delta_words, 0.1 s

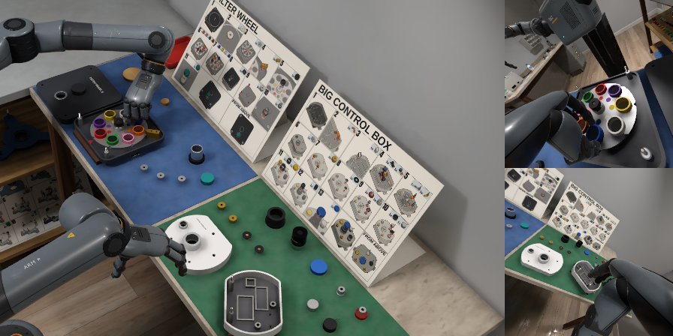R -115 1107 811, 0 100 0, 94 0 35, 96, tips 17 -13 122, 29 106 123, 6 107 125, -18 107 121. L -208 1269 1417, 0 100 0, 39 0 92, 15, tips 16 -24 123, 25 -66 125, 6 -45 64, -14 -43 57. Base. Camera 2180, 6 71 70, 100 -8 0

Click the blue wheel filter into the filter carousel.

R right 0 L left 1 down 2 near 1 close 14t501493498i499507498m500500500r500500500
